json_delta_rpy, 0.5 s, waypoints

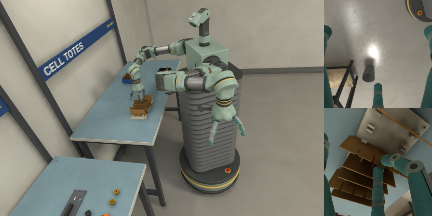R 477 -177 76, -1 0 -100, -90 44 0, 60, tips 0 -87 145, 12 7 147, -12 7 147. L 195 577 302, 0 0 -100, 0 -100 0, 142, tips 0 82 147, 71 -41 147, -71 -41 147. Base. Camera 515 1156 934, -11 -80 -59, -96 24 -14

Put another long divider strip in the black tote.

{"right": {"position": {"x": -0.9, "y": -0.5, "z": -5.2}, "rotation": {"roll": 0.3, "pitch": -0.4, "yaw": -0.4}, "grip": 0.34, "thumb": {"thumb_x": 0.0, "thumb_y": -0.1, "thumb_z": -0.1}, "index": {"index_x": -8.0, "index_y": -5.0, "index_z": -4.0}, "middle": {"middle_x": 9.0, "middle_y": -5.0, "middle_z": -4.0}}, "left": {"position": {"x": 0.2, "y": 0.4, "z": -0.2}, "rotation": {"roll": 0.0, "pitch": -0.1, "yaw": 0.0}}, "base": {"forward": 0.1, "left": -0.2, "turn_left": 0.0}}
